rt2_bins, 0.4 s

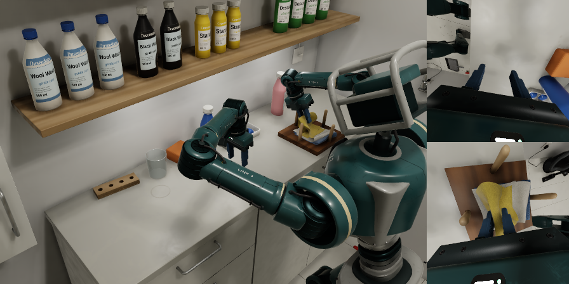R 516 -398 82, -35 -26 -90, -93 -2 37, 18. L 457 75 134, 0 -12 -99, 100 4 0, 54. Base. Camera -288 839 916, 63 -55 -56, -66 -75 0

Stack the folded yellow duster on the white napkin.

0 129 128 133 128 128 128 200 128 128 128 128 128 128 129 128 128 128
